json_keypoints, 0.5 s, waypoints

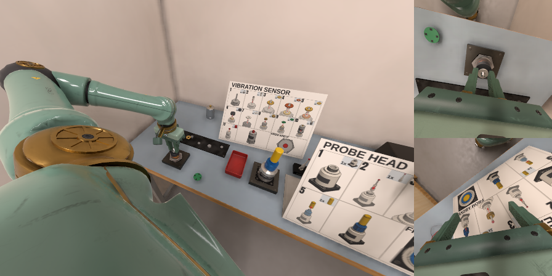R 548 -226 250, 0 0 -100, -5 100 0, 110. L 271 459 77, 0 0 -100, -38 92 0, 23. Base. Head 48 45. Camera 111 61 546, 47 53 -71, 74 -67 0
{"right": {"points": [547.6, -225.9, 369.6, 551.0, -290.9, 249.7, 544.1, -161.1, 249.6]}, "left": {"points": [270.5, 459.0, 197.4, 262.3, 478.4, 77.3, 278.7, 438.9, 77.5]}, "base": [0.0, 0.0, 0.000], "head": [0.836, 0.784]}

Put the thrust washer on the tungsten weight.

{"right": {"points": [547.5, -226.0, 369.7, 550.9, -291.0, 249.7, 544.0, -161.1, 249.7]}, "left": {"points": [270.2, 458.5, 191.6, 262.8, 476.4, 71.6, 277.9, 439.9, 71.7]}, "base": [0.1, 0.0, 0.000]}
